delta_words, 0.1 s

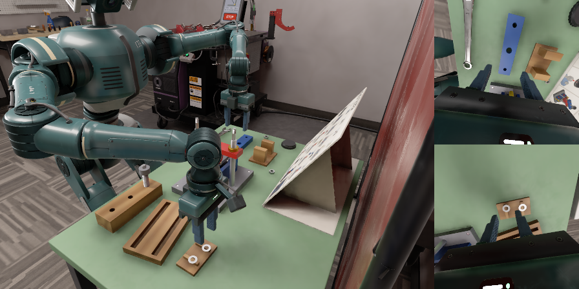R -20 451 422, 0 100 0, -54 0 -84, 36. L 74 414 889, 0 100 -1, 83 -1 -56, 62. Base. Camera 522, 1 49 87, 100 -1 0

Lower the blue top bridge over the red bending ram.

R right 0 L right 9 down 23 away 13 ccw 1 B500500500
